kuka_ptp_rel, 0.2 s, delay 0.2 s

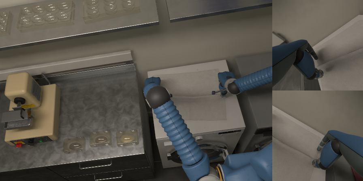R joints 119 -4 37 98 70 44 -61, 703 24 67, 0 0 -100, 99 -10 0, 33, tips 26 34 198, 27 116 200, 11 70 120, -18 64 107. L joints 129 21 -8 98 -58 11 33, 740 466 71, 0 0 -100, -100 6 0, 40, tips 27 -29 198, 27 -120 199, 11 -70 119, -18 -65 106. Torso joints 322. Camera -227 442 1847, 50 8 -86, -9 -99 -14

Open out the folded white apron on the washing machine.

L: PTP_REL {A1 0.13, A2 0.61, A3 0.70, A4 -0.50, A5 -0.67, A6 -0.98, A7 0.16}
L: GRIP(40.2)
